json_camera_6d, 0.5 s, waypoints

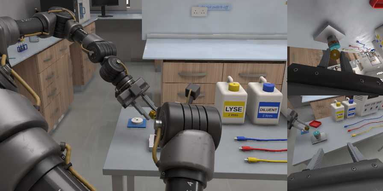R 123 92 728, 32 16 93, 95 -1 -33, 70. L 27 63 1037, 66 75 -5, 71 -61 34, 28. Camera 537, 0 -94 -35
{"right": {"position": [0.123, 0.092, 0.728], "rotation": [0.038, -0.988, 0.152, 0.946, -0.014, -0.325], "gripper": 0.070}, "left": {"position": [0.027, 0.063, 1.037], "rotation": [-0.224, 0.263, 0.938, 0.715, -0.610, 0.342], "gripper": 0.028}}

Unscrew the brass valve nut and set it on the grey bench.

{"right": {"position": [0.121, 0.088, 0.739], "rotation": [0.058, -0.982, 0.178, 0.945, -0.004, -0.327], "gripper": 0.070}, "left": {"position": [0.003, 0.062, 1.053], "rotation": [0.113, -0.238, 0.965, 0.762, -0.602, -0.238], "gripper": 0.000}}
